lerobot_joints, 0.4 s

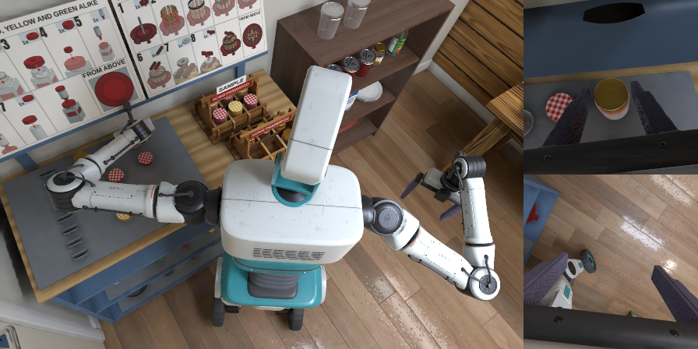R joints -60 56 83 132 -90 114 -140, 190 -484 1007, 0 0 -100, -50 -86 0, 128. L joints 91 91 -112 114 37 -57 82, 461 560 915, 52 40 -76, 62 -79 0, 61. Torso joints 397. Base. Camera -311 116 2054, 48 -5 -88, 4 -100 8
{"right_j1.pos": -60.0, "right_j2.pos": 56.4, "right_j3.pos": 82.9, "right_j4.pos": 132.1, "right_j5.pos": -89.8, "right_j6.pos": 114.3, "right_j7.pos": -140.1, "right_grip.pos": 100, "left_j1.pos": 90.9, "left_j2.pos": 91.2, "left_j3.pos": -112.4, "left_j4.pos": 113.6, "left_j5.pos": 37.5, "left_j6.pos": -57.1, "left_j7.pos": 82.3, "left_grip.pos": 48, "t1.pos": 397.2, "forward.pos": 0.0, "left.pos": 0.0, "turn_left.pos": 0.0}

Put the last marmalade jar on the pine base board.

{"right_j1.pos": -60.0, "right_j2.pos": 56.4, "right_j3.pos": 82.9, "right_j4.pos": 132.1, "right_j5.pos": -89.8, "right_j6.pos": 114.3, "right_j7.pos": -140.1, "right_grip.pos": 100, "left_j1.pos": 90.9, "left_j2.pos": 91.1, "left_j3.pos": -112.4, "left_j4.pos": 113.5, "left_j5.pos": 37.5, "left_j6.pos": -57.2, "left_j7.pos": 82.3, "left_grip.pos": 46, "t1.pos": 397.2, "forward.pos": 0.0, "left.pos": 0.0, "turn_left.pos": 0.0}
